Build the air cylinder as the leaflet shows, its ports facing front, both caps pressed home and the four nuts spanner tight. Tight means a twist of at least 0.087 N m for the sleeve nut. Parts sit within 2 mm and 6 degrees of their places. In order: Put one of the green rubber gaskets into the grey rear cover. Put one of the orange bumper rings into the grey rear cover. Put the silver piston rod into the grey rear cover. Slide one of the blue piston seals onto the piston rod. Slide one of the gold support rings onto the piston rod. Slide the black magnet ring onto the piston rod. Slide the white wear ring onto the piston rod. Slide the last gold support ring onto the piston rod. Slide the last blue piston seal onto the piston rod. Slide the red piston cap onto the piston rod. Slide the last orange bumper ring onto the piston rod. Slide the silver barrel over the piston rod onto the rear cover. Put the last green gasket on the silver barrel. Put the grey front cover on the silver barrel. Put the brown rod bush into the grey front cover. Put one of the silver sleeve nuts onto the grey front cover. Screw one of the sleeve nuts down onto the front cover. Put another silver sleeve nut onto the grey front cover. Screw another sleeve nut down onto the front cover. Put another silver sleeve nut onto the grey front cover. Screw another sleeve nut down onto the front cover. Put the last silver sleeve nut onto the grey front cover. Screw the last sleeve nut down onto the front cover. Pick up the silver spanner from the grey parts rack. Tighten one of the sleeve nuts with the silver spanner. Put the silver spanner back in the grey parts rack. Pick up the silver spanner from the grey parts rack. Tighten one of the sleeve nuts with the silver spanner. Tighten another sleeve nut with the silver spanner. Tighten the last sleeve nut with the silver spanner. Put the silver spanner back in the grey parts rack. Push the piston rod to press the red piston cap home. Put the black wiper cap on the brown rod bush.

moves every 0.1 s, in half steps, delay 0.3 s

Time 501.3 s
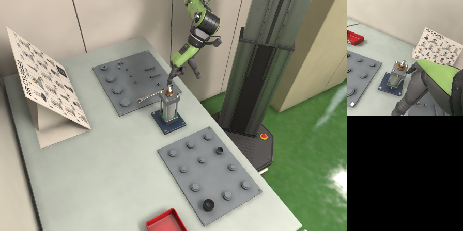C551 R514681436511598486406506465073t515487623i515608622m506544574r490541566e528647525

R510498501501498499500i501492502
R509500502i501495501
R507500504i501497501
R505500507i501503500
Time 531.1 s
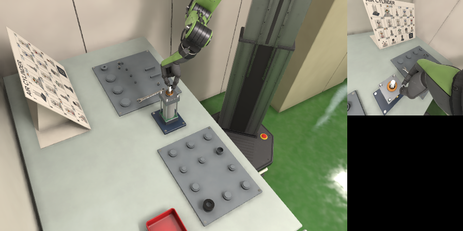C551 R503682430506594467419524553000t516537624i517557625m507545563r490543556e529652503

Rt500504499i500497499
Rt500499500i500501500
Rt500498500i500502500
Rt500497500i500503500
Rt500496500i500504500
R501500499t500495500i499504500m500499505r500498504
Rt499496500m500499504r500497506
Rt499498500i499501500m500499505r500498507
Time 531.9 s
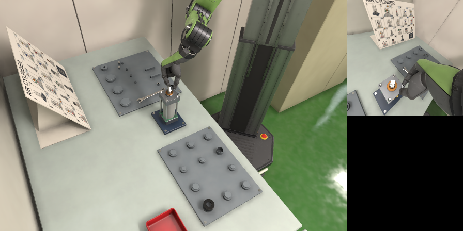C551 R503682430507594467418524553003t516534625i517560626m507545563r490543556e529652503

Rr500499506
Rr500500504
Rm500500502
Rm500500502r500500501
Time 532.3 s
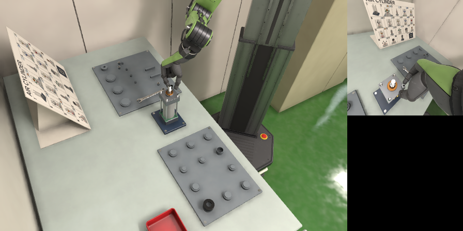C551 R503682430507594467418524553009t515530625i516564626m507544568r490541562e529652503

Rm500500502
Rm500500502
Rm500500502
Rm500500502
R500500500m499500502
Rm499500502
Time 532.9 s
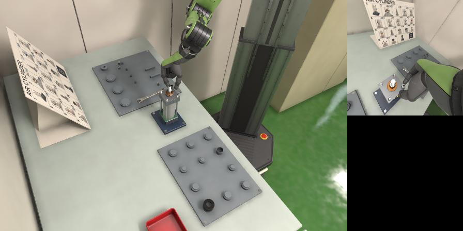C551 R503682430507594467418524553009t515529625i516564626m507543572r490540566e529652503

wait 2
R500500500501492501500
R499498499503482503500
R499498499504470504500
R499498499506464505500
R499500499507462507500
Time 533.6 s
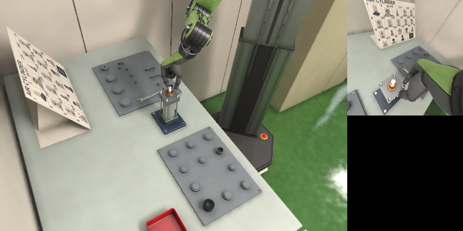C551 R503682430508595468416523550009t515529625i516564626m506543574r490540566e528652504

R500500497507462507500
R500498497509462508500
R500498497509462508500
R501500499509462508500
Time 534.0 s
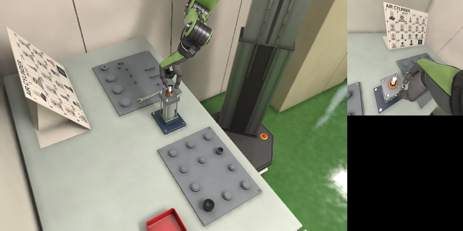C551 R503682430511596474407519531009t515529625i516564626m506543574r490540566e527651506

R501500499509462508500
R501500496509462508500
R501500496509462508500
R503500497509464511500
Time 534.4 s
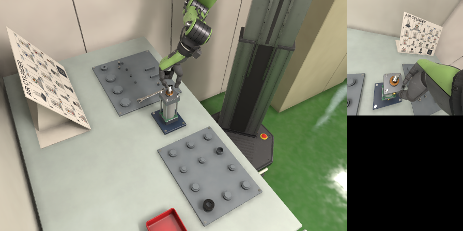C551 R503682430511598484401512505009t515529625i516564626m506543574r490540566e526650509

R501498499509464511500
R501498499509464511500
R503500497509464511500
R504500498508470510500
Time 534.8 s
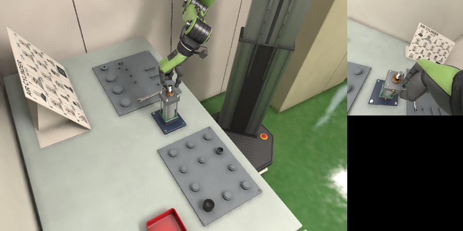C551 R502682430507600494403506475009t515529625i516564626m506543574r490540566e525649512

R504500498505478507500
R501500499502488504500
R500500500501496501500
R500500500
